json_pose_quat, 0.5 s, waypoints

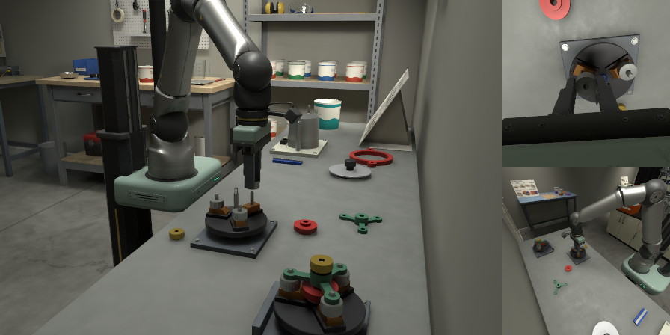R 421 -328 970, 1 -1 -100, 1 -100 1, 28. Base. Camera 697 -1136 1271, -31 90 -30, 94 33 0
{"arm": {"position": [0.421, -0.328, 0.970], "rotation": [0.005, 1.000, 0.003, 0.003], "gripper": 0.028}, "base": [0.000, 0.000, 0.000]}

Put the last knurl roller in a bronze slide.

{"arm": {"position": [0.418, -0.321, 0.962], "rotation": [0.003, 1.000, 0.003, 0.001], "gripper": 0.018}}
